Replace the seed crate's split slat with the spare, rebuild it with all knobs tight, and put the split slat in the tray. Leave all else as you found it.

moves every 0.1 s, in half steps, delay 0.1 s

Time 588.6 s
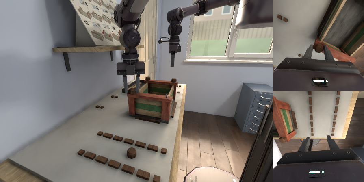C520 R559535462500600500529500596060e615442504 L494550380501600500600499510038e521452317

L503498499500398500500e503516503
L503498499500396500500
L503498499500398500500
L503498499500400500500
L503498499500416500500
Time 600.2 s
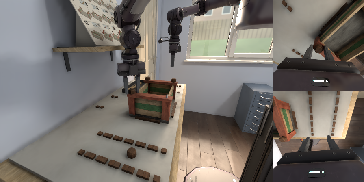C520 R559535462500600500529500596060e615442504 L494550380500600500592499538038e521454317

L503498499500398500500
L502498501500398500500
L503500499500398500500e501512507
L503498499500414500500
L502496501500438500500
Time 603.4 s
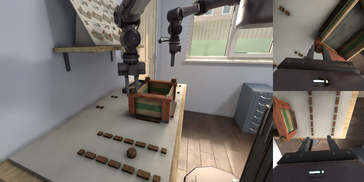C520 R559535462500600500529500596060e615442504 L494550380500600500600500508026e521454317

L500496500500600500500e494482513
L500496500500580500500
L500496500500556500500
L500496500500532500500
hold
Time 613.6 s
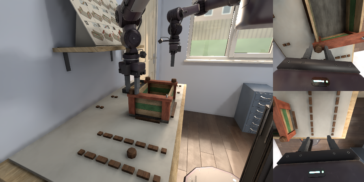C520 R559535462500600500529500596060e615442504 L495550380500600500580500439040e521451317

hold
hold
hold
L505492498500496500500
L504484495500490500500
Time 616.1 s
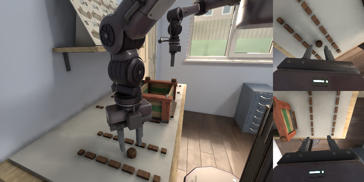C520 R559535462500600500529500596060e615442504 L494569322501600500592499539040e539453284

hold
hold
L504502502
L503508503
L503516503
L503522503
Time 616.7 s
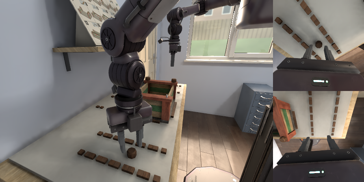C520 R559535462500600500529500596060e615442504 L494571322500600500592500539040e539454285

L504524502
L504522502
L504516502
L502510501
hold
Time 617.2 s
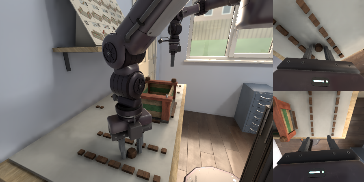C520 R559535462500600500529500596060e615442504 L494577323501600500592499539040e537457287

hold
hold
L504498500500500500460
hold
L502498501
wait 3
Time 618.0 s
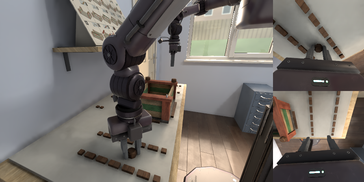C520 R559535462500600500529500596060e615442504 L494578323501600500592499539026e537457288

hold
hold
L504488502500496500500
L507474503500492500500
L511460505500488500500
L514450509500482500500
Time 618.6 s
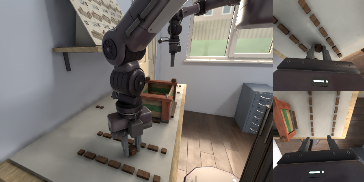C520 R559535462500600500529500596060e615442504 L494574323501600500590499543026e538456286

L519450520500474500500
L525452531500470500500
L531456538498468499500
L534458540500466500500
L536458541500464500500
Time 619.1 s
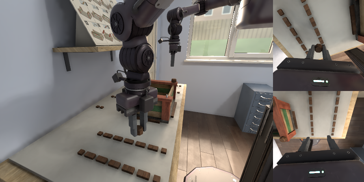C520 R559535462500600500529500596060e615442504 L500561330500600500576500565026e541452282

L536458541500464500500
L535460543500466500500
L538460542500466500500
L536460541500464500500
L536462541501464498500e484494515
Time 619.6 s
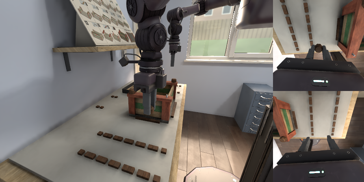C520 R559535462500600500529500596060e615442504 L509550341500600500550500587026e541450281

L536468545501466498500
L539474549500466500500
L543484555498466499500
L546494559498466499500
L544500558500468500500
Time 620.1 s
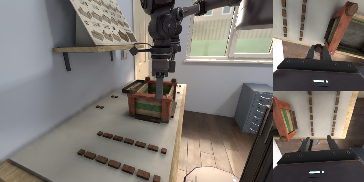C520 R559535462500600500529500596060e615442504 L519544355500600500519500598026e537450286

L540502552502472501500
L533504539502480501500e488536530
L522508523501488498500e501552516
L514510509e505538509
L506506501e502516505
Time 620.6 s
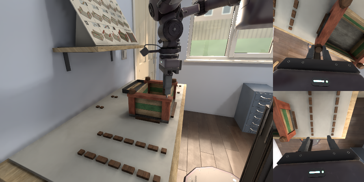C520 R559535462500600500529500596060e615442504 L528545366501600500499500600026e532459294

hold
L502500501
hold
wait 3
L504500502
L504502502
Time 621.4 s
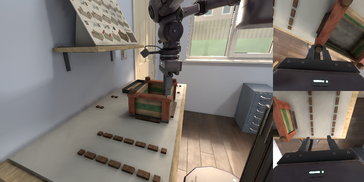C520 R559535462500600500529500596060e615442504 L528546366501600501499499600026e533460294

L502504501
L502502501
L502502501e492494507
L503502499e493494506
L503498499e498504504
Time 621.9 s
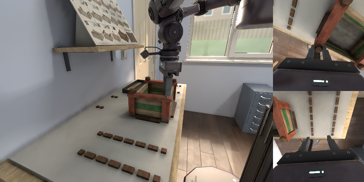C520 R559535462500600500529500596060e615442504 L528547366501600500499500600026e532460295

Le501506503
hold
hold
hold
hold
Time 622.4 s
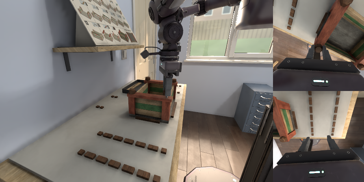C520 R559535462500600500529500596060e615442504 L528547366501600501499500600026e532460295

hold
L502500501
L502502501
L503504499
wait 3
L502504501
hold
L503502499
L504502500
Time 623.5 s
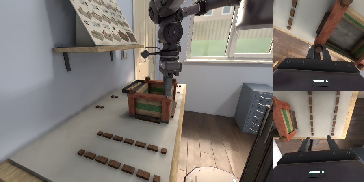C520 R559535462500600500529500596060e615442504 L528547366501600500499500600026e532461295

hold
L503504497
hold
L502502496
hold
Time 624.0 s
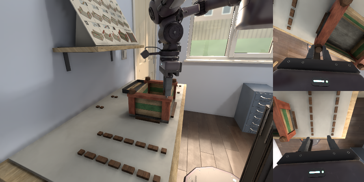C520 R559535462500600500529500596060e615442504 L528547366501600501499499600026e533461294

L500504496
L499504497
L498504499
hold
L499504502
hold
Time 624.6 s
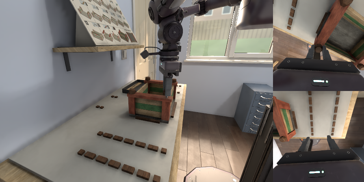C520 R559535462500600500529500596060e615442504 L528547366501600500499500600026e532461295

L501502503
L503502503
hold
L505502503
L509502500
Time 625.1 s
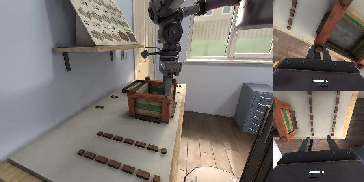C520 R559535462500600500529500596060e615442504 L528547366501600500499500600026e532461295

hold
L507504494
L505504494500500500500
L506504492
L505504489
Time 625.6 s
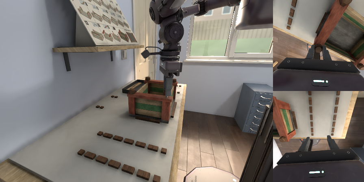C520 R559535462500600500529500596060e615442504 L528547366500600501499499600026e533461294

L502504490
L502502496
hold
L503502499
L503504499
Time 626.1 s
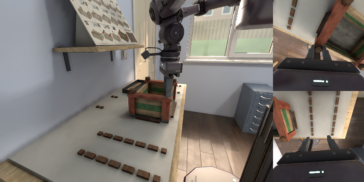C520 R559535462500600500529500596060e615442504 L528547366501600501499499600026e533461294

hold
L501502498
L501502498
L503504499
L503504499
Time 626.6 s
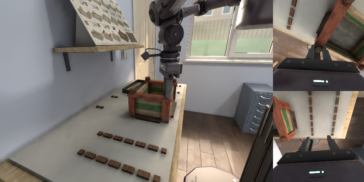C520 R559535462500600500529500596060e615442504 L528548366501600501499499600026e533461294

L503502499
L503502499
L501502498
L503504499
L503506499
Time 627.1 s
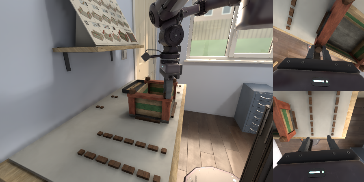C520 R559535462500600500529500596060e615442504 L528549366500600501499499600026e533461294

hold
hold
L503504499
hold
L503502499
L503498499
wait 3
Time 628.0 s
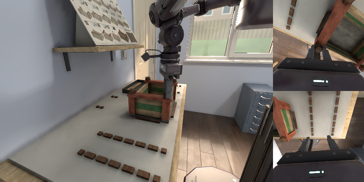C520 R559535462500600500529500596060e615442504 L528549366500600501499499600026e533461294

hold
L503500499500502500500
L503500499500518500500
L503502499500540500500
L503502499500562500500
L503502499500582500500
L502502501500592500500
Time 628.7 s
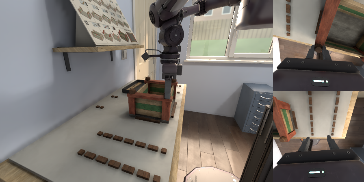C520 R559535462500600500529500596060e615442504 L528549366500600500527499596026e533461294

L502502501500594500500
L502502501502594501500
L502502501502594501500
L502502501500594500500
L502500501502594501500
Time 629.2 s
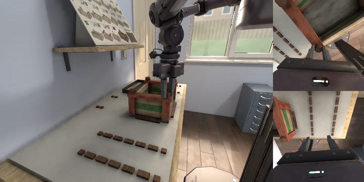C520 R559535462500600500529500596060e615442504 L529549366501600500592499540026e532461295

L502500501502594501500
L504502502500594500500
L504502502502594501500
L504500502502594501500
L504500502500594500500
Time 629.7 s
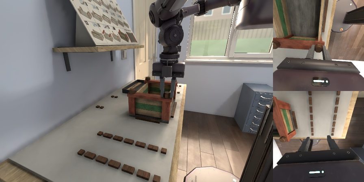C520 R559535462500600500529500596060e615442504 L529549365500600500589500454026e532460295

L504502500502592501500
L504502500502592501500
L504500500500586500500
L504500500500568500500
L504500500502546501500
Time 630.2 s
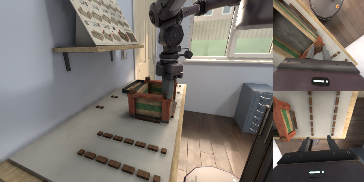C520 R559535462500600500529500596060e615442504 L529549365500600500522500402026e532459295

L504500500500522500500
hold
hold
L503498499
L503498499500500500500
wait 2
L503498499500500500514
L503498499500500500512
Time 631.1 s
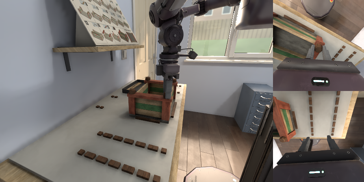C520 R559535462500600500529500596060e615442504 L529549365500600500500500400026e532459295

hold
hold
hold
L505498503
L508498502500492500500
